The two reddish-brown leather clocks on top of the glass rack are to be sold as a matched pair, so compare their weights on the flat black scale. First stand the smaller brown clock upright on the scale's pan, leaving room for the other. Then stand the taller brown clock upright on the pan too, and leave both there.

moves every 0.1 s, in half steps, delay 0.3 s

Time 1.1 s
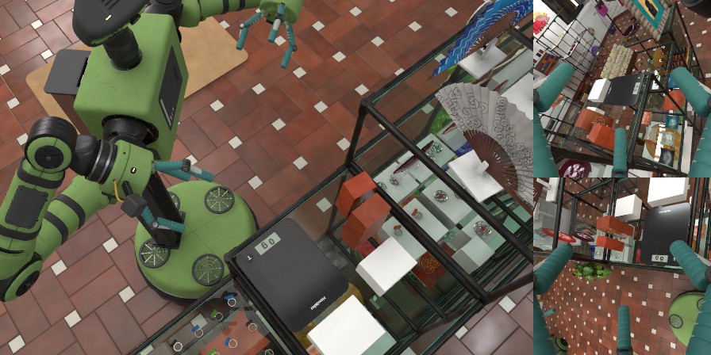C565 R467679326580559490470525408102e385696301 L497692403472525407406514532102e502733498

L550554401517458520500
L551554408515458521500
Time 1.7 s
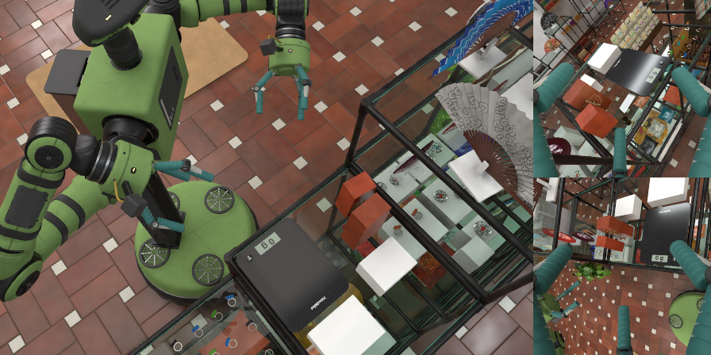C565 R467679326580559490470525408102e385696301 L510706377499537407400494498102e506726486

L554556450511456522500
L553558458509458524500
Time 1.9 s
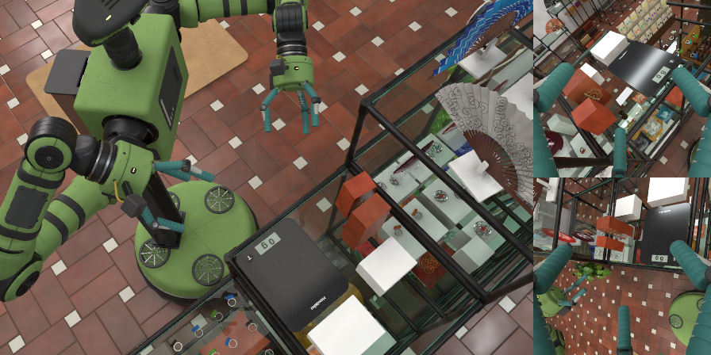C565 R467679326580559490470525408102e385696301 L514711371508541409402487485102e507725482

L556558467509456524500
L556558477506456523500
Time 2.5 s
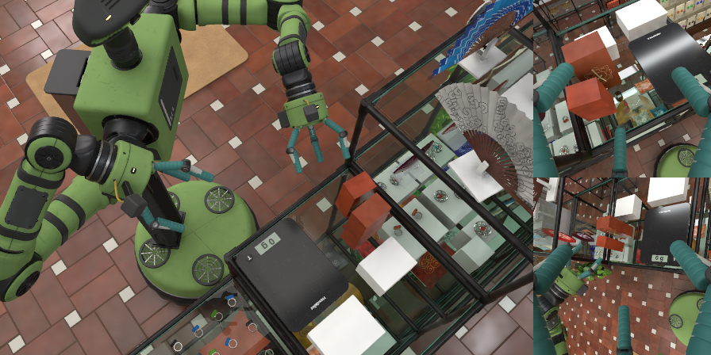C565 R467679326580559490470525408102e385696301 L528726361531552421419471449102e508725470

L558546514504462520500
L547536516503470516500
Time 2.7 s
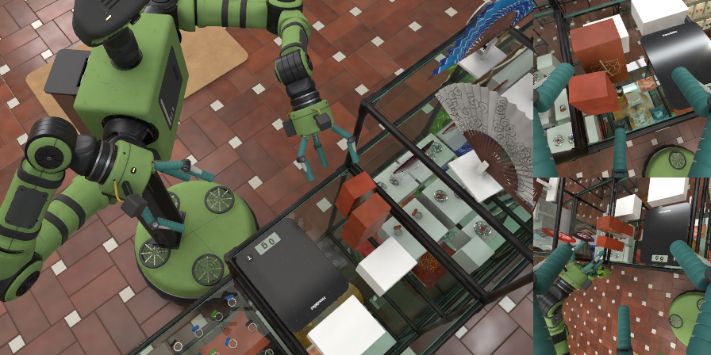C565 R467679326580559490470525408102e385696301 L533731361537556426428466439102e508726467

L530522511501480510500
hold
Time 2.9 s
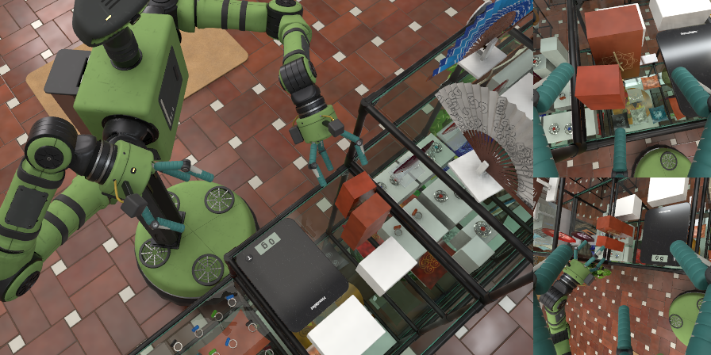C565 R467679326580559490470525408102e386696301 L538735362542559432439463430102e508727466

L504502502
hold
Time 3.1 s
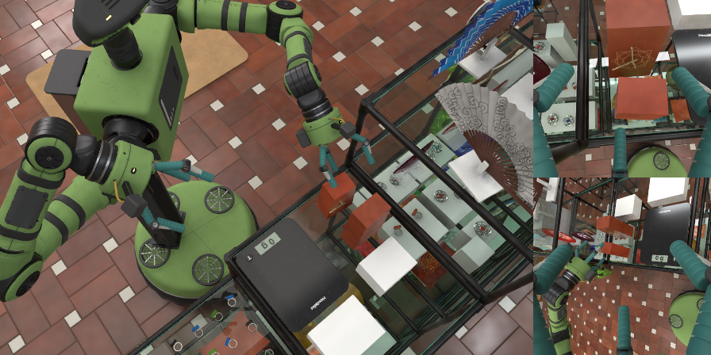C565 R467679326580559490470525408102e386696301 L542737363545561435446461426102e507727465

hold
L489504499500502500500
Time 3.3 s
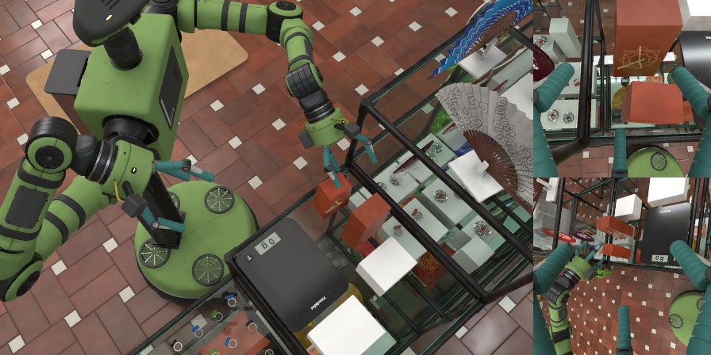C565 R467679326580559490470525408102e386696301 L542738363545562436447460425102e507728465

L474506501500504500500
L453516500500508500500
L442524499500508500500
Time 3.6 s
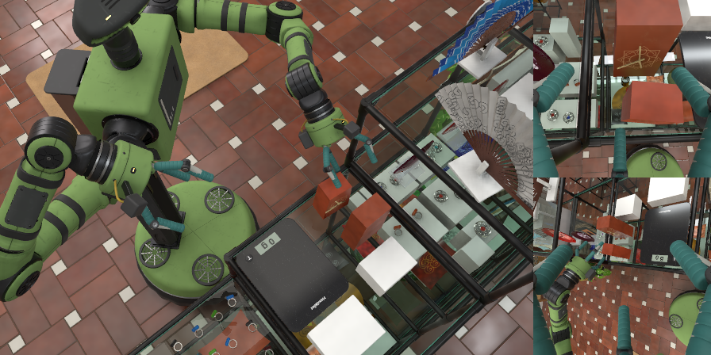C565 R467679326580559490470525408102e386696301 L542738363545562436447460425102e507728465

L447542492500508500500
L464554488500506500500
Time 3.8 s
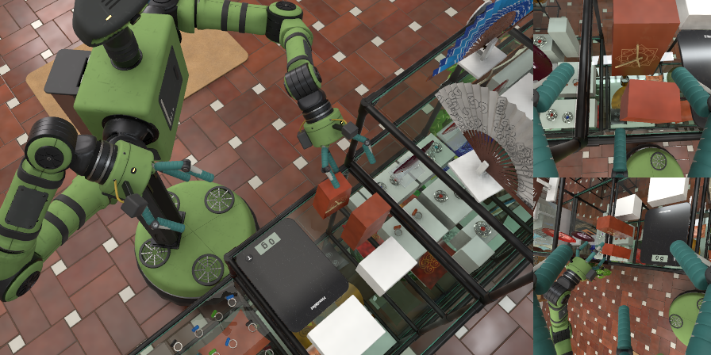C565 R467679326580559490470525408102e386696301 L540738363544562435446460426102e507729466

L487564485
L500560484
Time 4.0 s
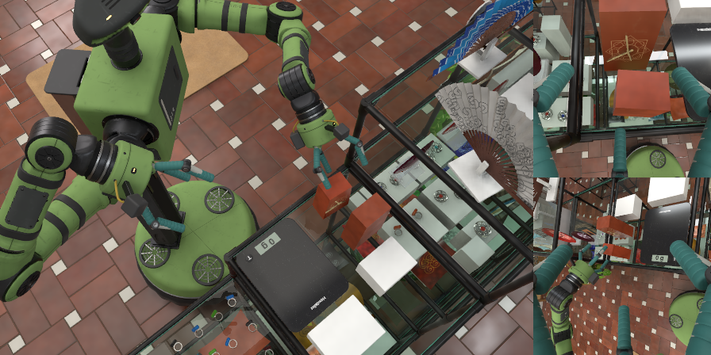C565 R467679326580559490470525408102e386696301 L535741363543561434444460427102e507731466

L505546488
L504530492
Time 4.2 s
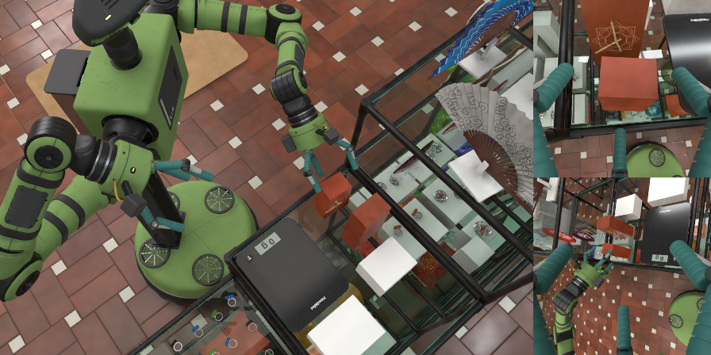C565 R467678326580559490470525408102e386696301 L532746362542561433443461428102e507734466

L502512496
hold
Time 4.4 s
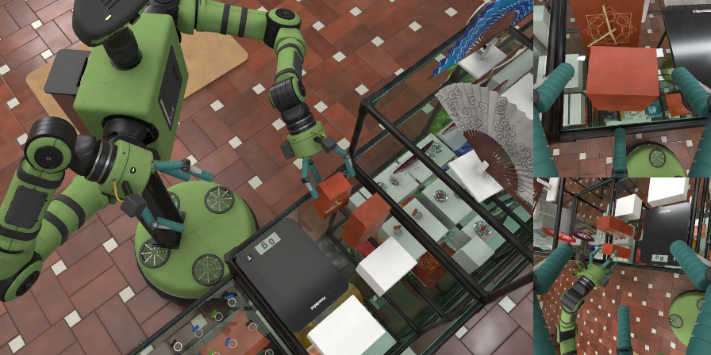C565 R467679326580559490470525408102e386696301 L532751361541562433442460428102e506737466

hold
L500500500500500500489
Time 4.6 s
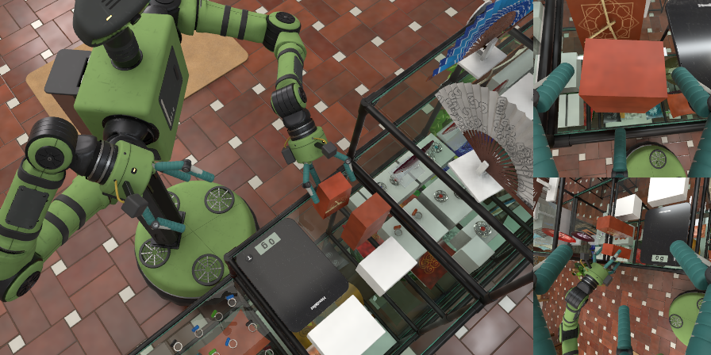C565 R467679326580559490470525408102e386696301 L532753360541561433442460428102e506738465

hold
hold
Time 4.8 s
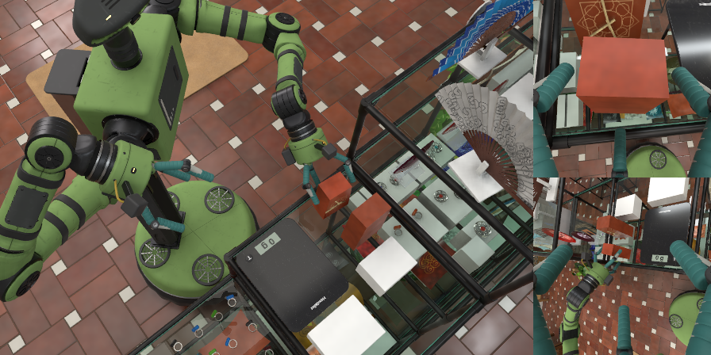C565 R467679326580559490470525408102e386696301 L532753360541561433442460428102e506738465

hold
L500500500500500500460
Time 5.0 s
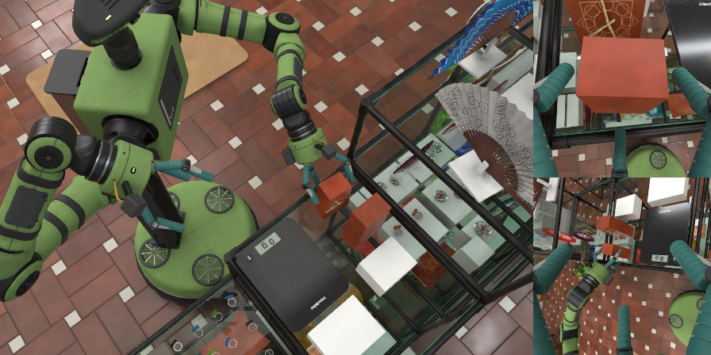C565 R467679326580559490470525408102e386696301 L532753360541561433442460428092e506738465

L500500500500500500460
L500500500500500500460
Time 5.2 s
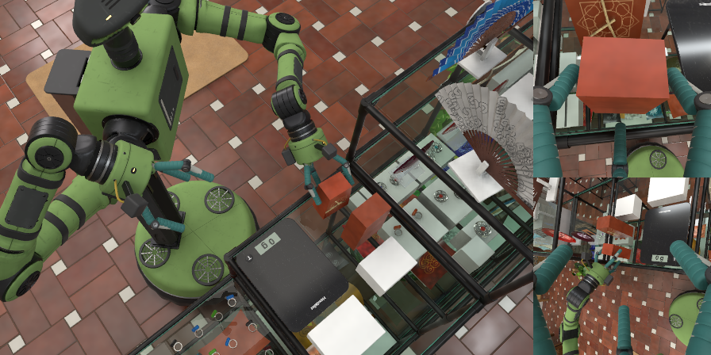C565 R467679326580559490470525408102e386696301 L532753360541561433442460428091e506738465

L500502500500500500490
L500498500500500500490
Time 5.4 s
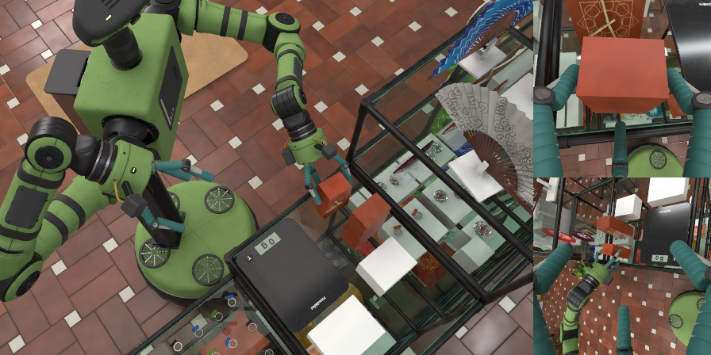C565 R467679326580559490470525408102e386696301 L532753360541561433442460429076e506738465

L500482500500500500490
L500464500
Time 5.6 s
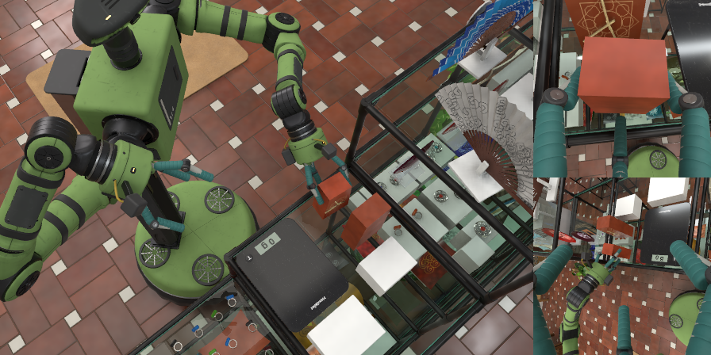C565 R467679326580559490470525408102e386696301 L532753360541561433442460429075e506738465

L500444500
L500442500
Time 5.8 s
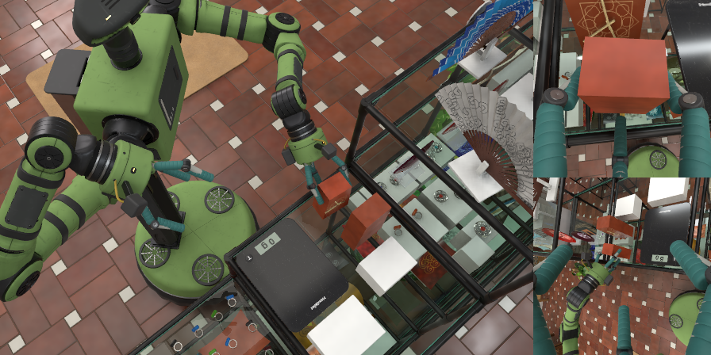C565 R467679326580559490470525408102e386696301 L532753360541562433442460428075e506738465

L498458501
hold
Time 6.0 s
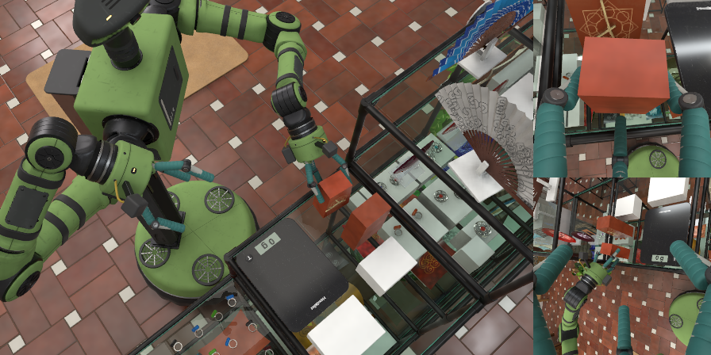C565 R467679326580559490470525408102e386696301 L532749360541561433442460428075e506735465

hold
hold
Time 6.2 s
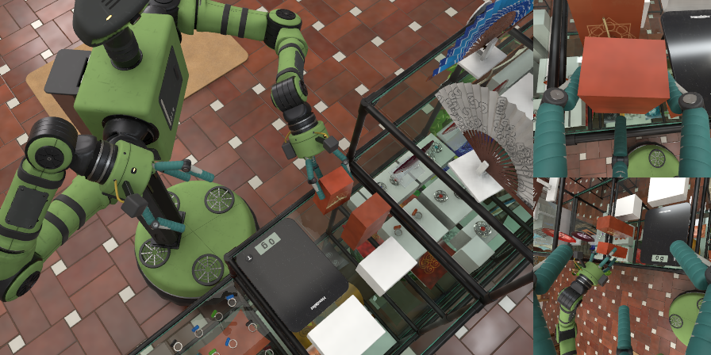C565 R467679326580559490470525408102e386696301 L532744360541561433442460429075e507733464

L493500485
L479500465500502500500
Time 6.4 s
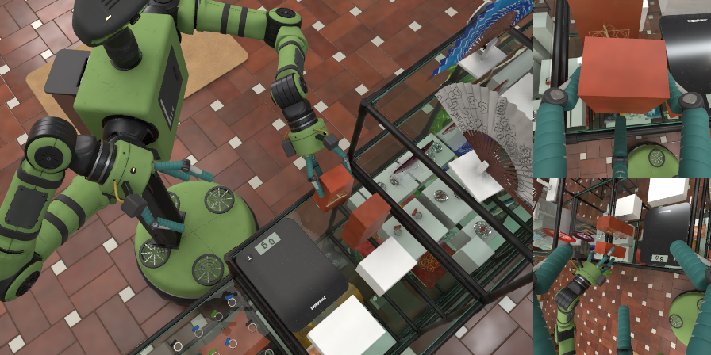C565 R467679326580559490470525408102e386696301 L532743360541561433442460429075e507732464

L458500434500506500500
L442500408502508499500
L429498390500508500500
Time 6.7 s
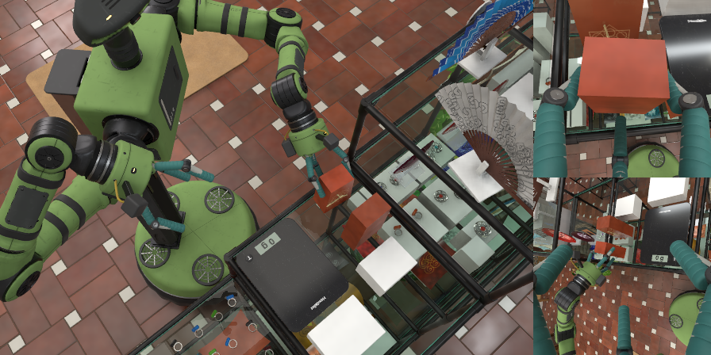C565 R467679327580559490470525408102e386696301 L532744359541561433442460429075e507732462

L424498384500508500500
L426502387499508498500
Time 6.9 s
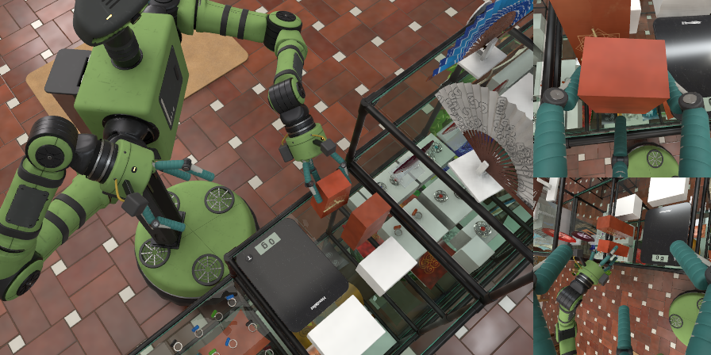C565 R467678327580559490470525408102e385696301 L528744353540562432441460430075e506732456

L433506397499508498500
L450516424499506498500
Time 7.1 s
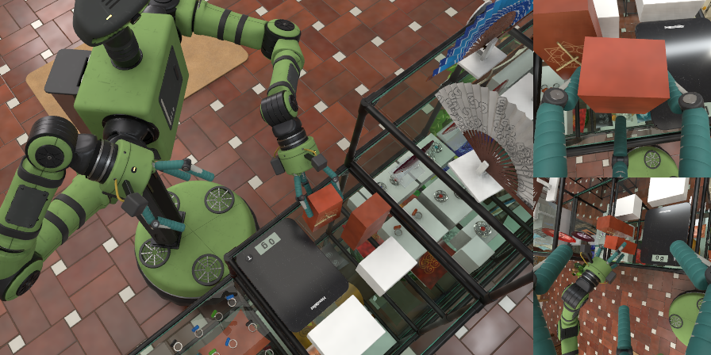C565 R467679326580559490470525408102e385696301 L522744343538562431440461431075e503730446

L467522452
L485524479
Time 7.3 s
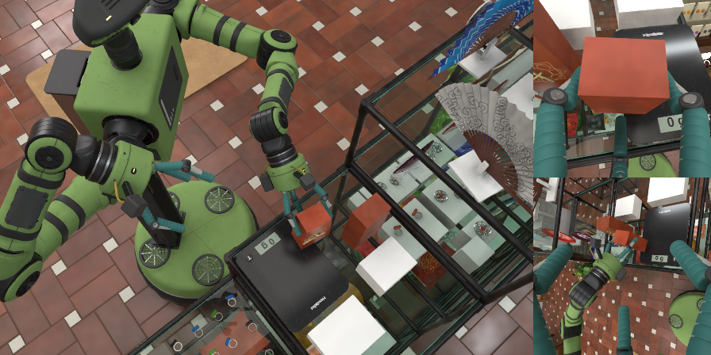C565 R467679326580559490470525408102e385696301 L516744333537562431438461432075e500729438

L495520494498502501500
L500512500
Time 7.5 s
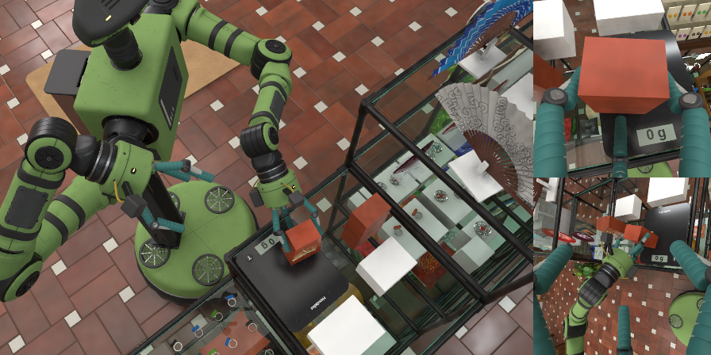C565 R467679326580559490470525408102e385696301 L511745326536562430436461433075e497730433

hold
hold
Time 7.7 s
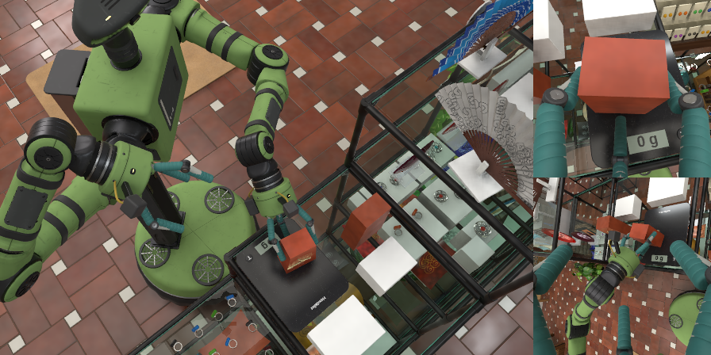C565 R467679326580559490470525408102e386696301 L510747325536562430436461434075e497731432

hold
L500500500500500500527
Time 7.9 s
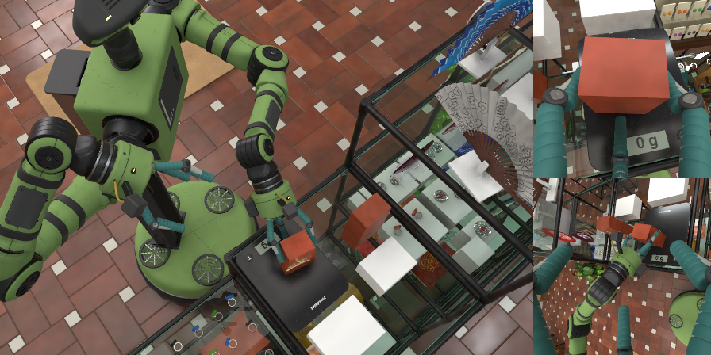C565 R467679326580559490470525408102e385696301 L510749325535561429436460434075e497731433

hold
hold
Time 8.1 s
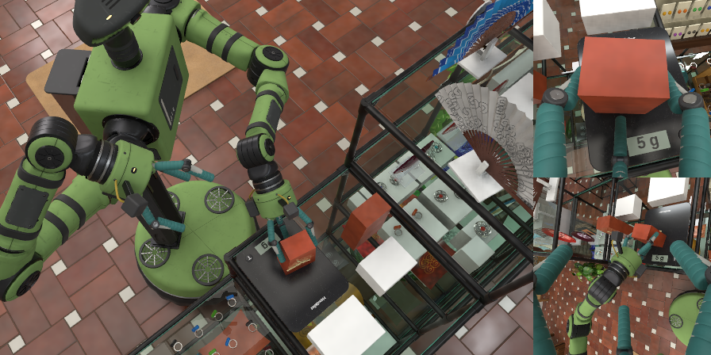C565 R467679326580559490470525408102e386696301 L510749325535562429436460434075e497731433

hold
L498500501
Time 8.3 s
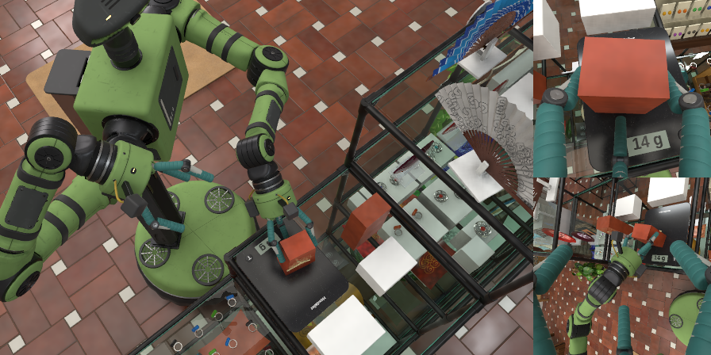C565 R467679326580559490470525408102e386696301 L510749325535562429436460434087e497731433

L495492509
L490480519
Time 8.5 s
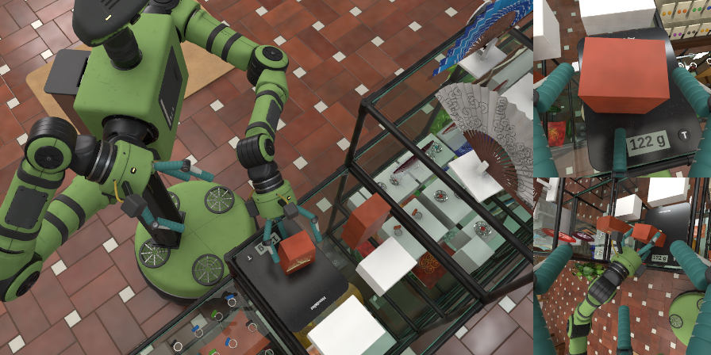C565 R467679326580559490470525408102e386696301 L510749325535561429436460434102e497731433

L481458542
R501500502 L472440563500498500500
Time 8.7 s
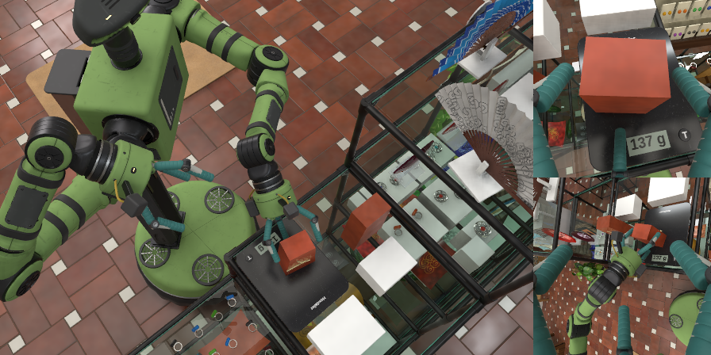C565 R467679326580559490470525408102e386696301 L510749325535562429436460434102e497731433

R514506504498494501500 L465432586500494500500e531470555
R532514507496488501500 L462434602500492500500
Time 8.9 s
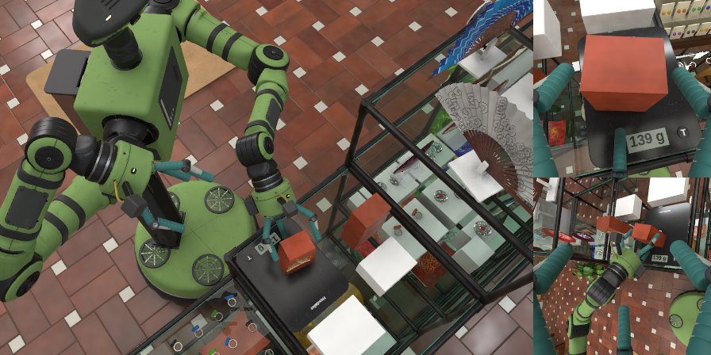C565 R467679326580559490470525408102e386696301 L509747327535561429436460434102e498730435

R565530509494476502500 L461442616502488499500
R591544510493468504500 L462448623503486500500
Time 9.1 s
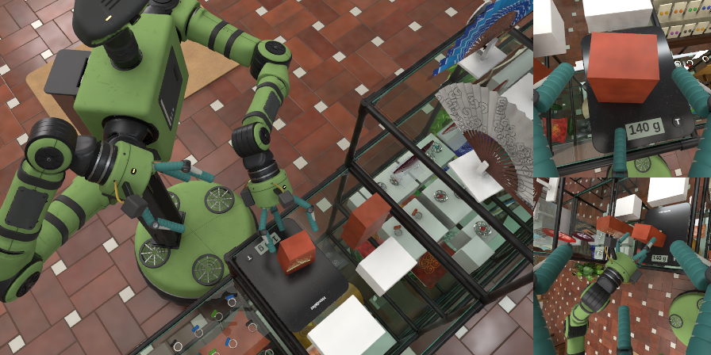C565 R467679326580559490470525408102e386696301 L507741332535561429436460434102e501728439

R611558511491460505500 L462452626501484502500
R618566513488456505500 L463456622501484502500
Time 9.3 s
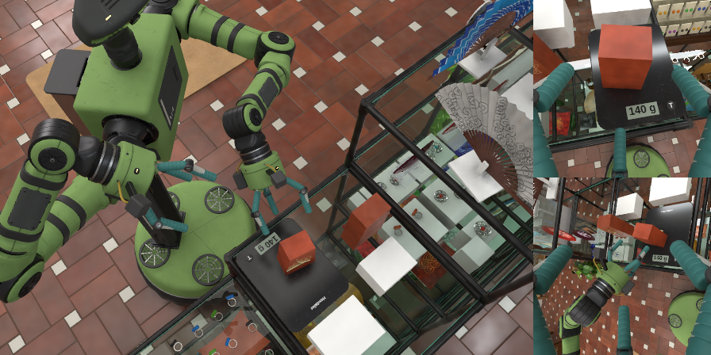C565 R470680327580559493474523406102e389697299 L503735341537561430438460433102e503726445

R619570515488454502500 L468462602501486502500
R618570516487456500500 L476470577503490500500
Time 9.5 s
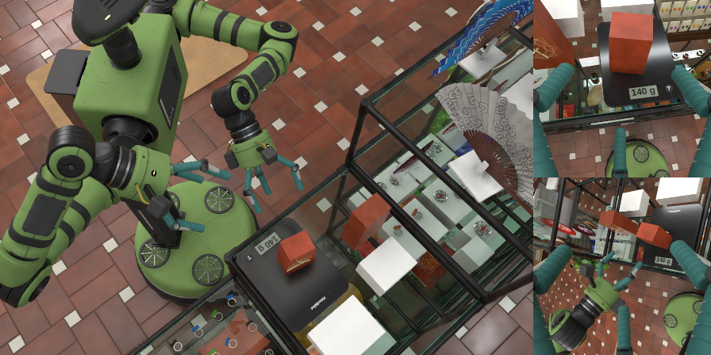C565 R478684328580560500483521404102e395698296 L499731352540561432441461430102e505724450

R617572515489456499500 L485484544503494500500
R615574513489456499500
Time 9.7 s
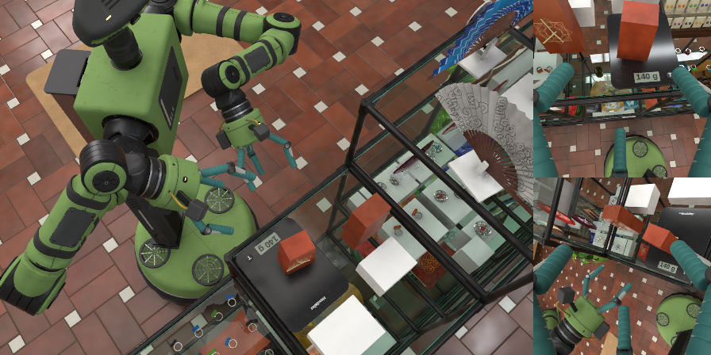C565 R489690329578562508496517402102e401699294 L496727363543561433444460427102e506722454

R615578513489456499500 L500500503
R614578512489456499500 L502500499
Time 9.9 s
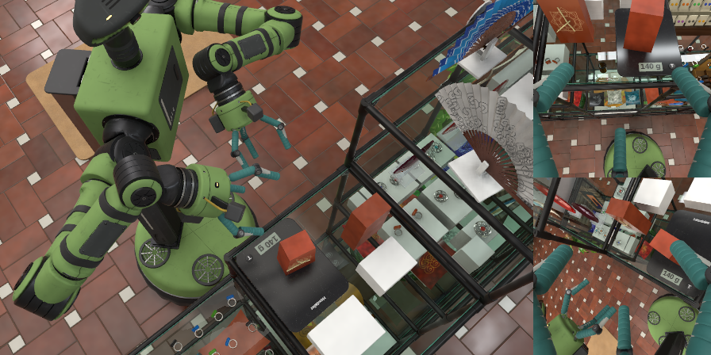C565 R499696331576563516509514401102e406699293 L494724369545561435446460426102e507720456

R614580512490458498500
R611580514490458498500
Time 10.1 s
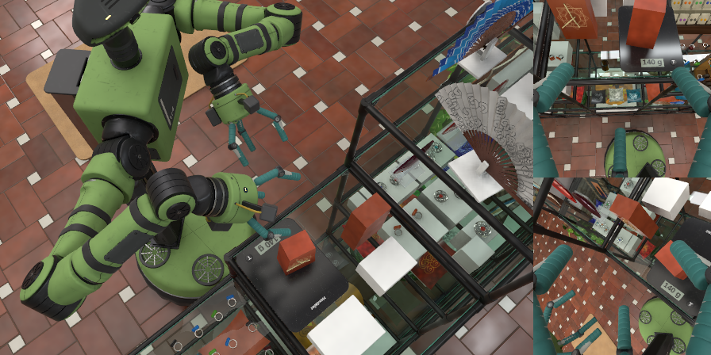C565 R509702332573564524523511403102e411695293 L494724371546561436447461425102e507720456

R607580512491460495500
R598578512491462495500
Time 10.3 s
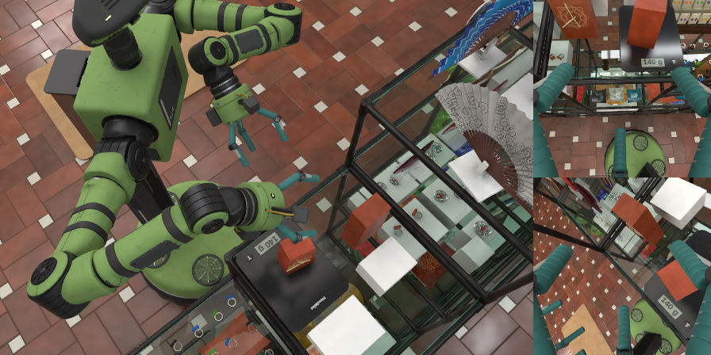C565 R519709333569565531535508407102e417691294 L494724370546562436447461425102e507720456

R580564509493470495500
R556546508495478497500
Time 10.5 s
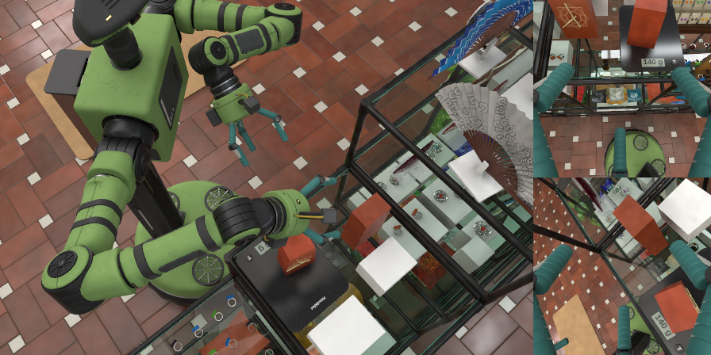C565 R528717334565566538546505412102e426688296 L494724370546562436447461425102e507720456

R531522506
hold
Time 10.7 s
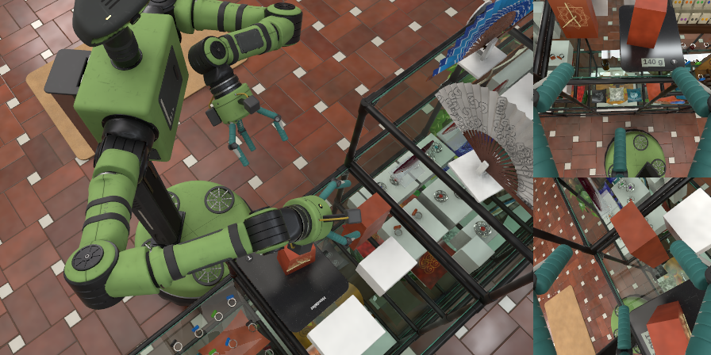C565 R537723335561566543556502417102e435689297 L494724370546562436447461425102e507720456

hold
hold
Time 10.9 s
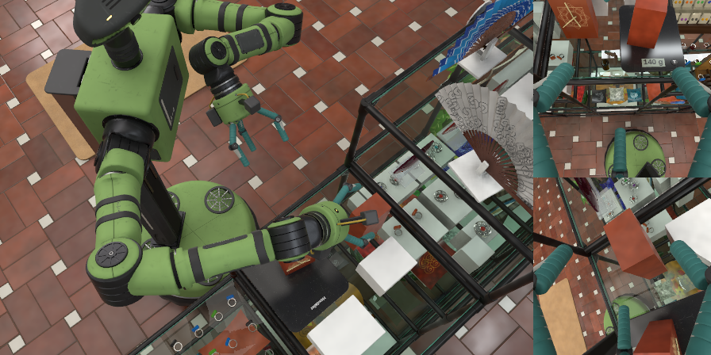C565 R541728336559567546561501421102e439689298 L494724370545562436447461425102e507720456

hold
R505512503
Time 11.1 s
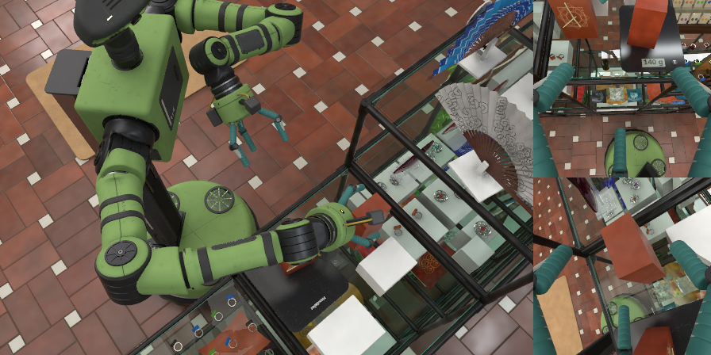C565 R542728336558567546562500422102e440689298 L494724370545562436447461425102e507720456

R512524508
R521546519
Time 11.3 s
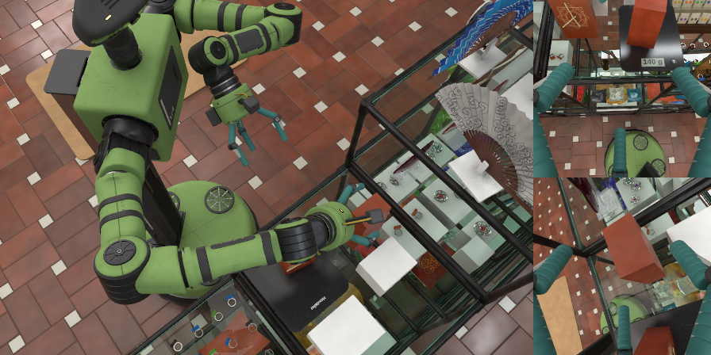C565 R542728336559567546562500422102e440689298 L494724370545562436447461425102e507720456

R530558527
R533564530
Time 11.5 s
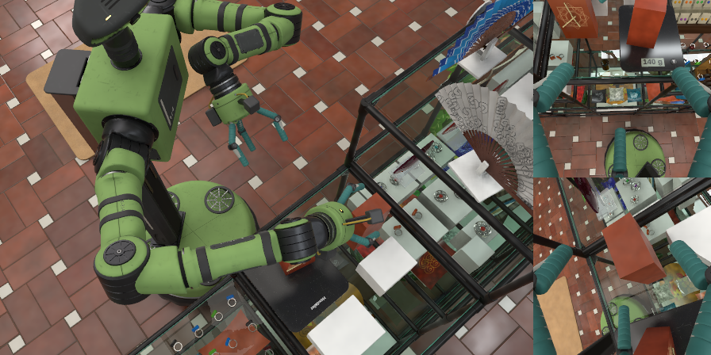C565 R542729336559566546562500421102e440689298 L494724370545562436447461425102e507720456

R532560526
R523544518
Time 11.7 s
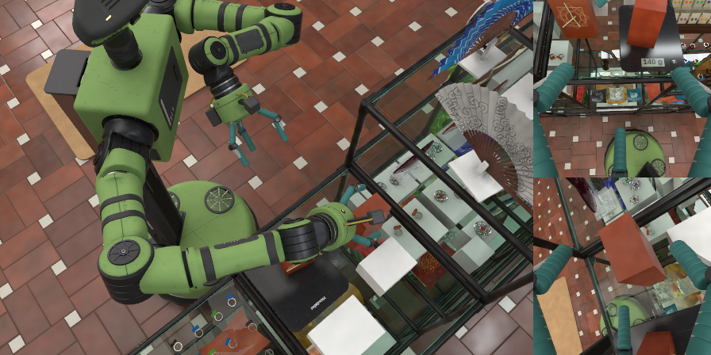C565 R544732338559567546562500421102e443690299 L494724370545562436447461425102e507720456

R513528510
hold
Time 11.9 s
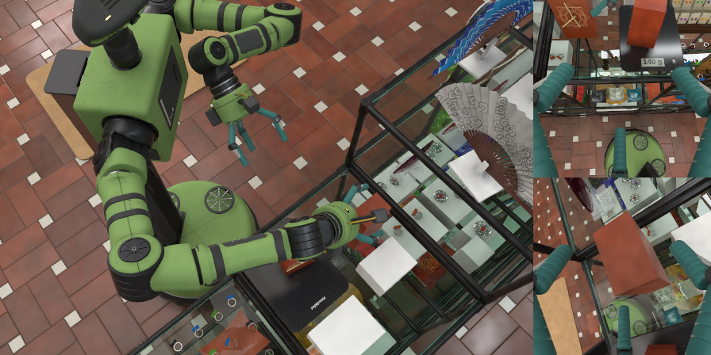C565 R547738341558567546562500422102e447690300 L494724370545562436447461425102e507720456

hold
R500500500
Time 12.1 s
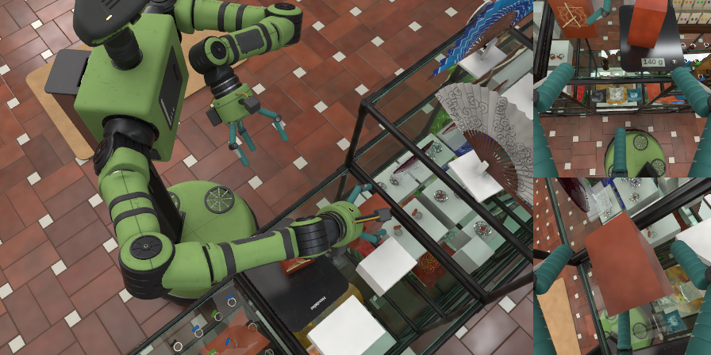C565 R549742342558567546562500422102e449691301 L494724370545562436447461425102e507720456

R500500500500500500475
hold
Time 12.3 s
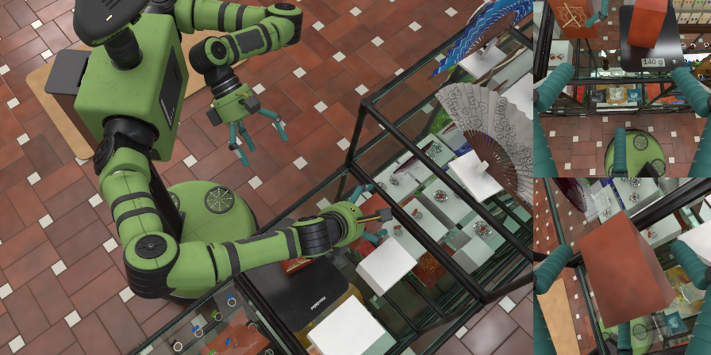C565 R550743342559567546562500421102e449691301 L494724370545562436447461425102e507720456

hold
hold
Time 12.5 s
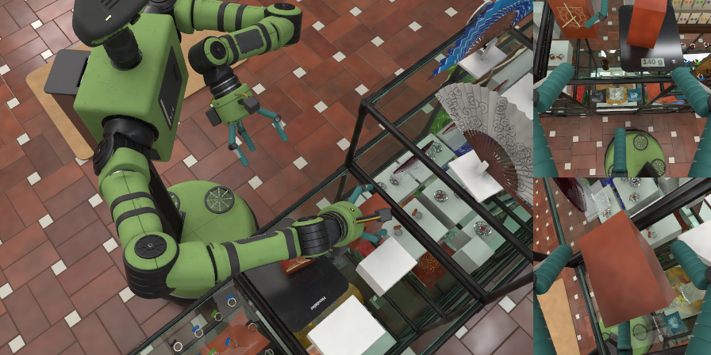C565 R550743343559566546562500421102e449691301 L494724370545562436447461425102e507720456

R500500500500500500460
R500500500500500500460
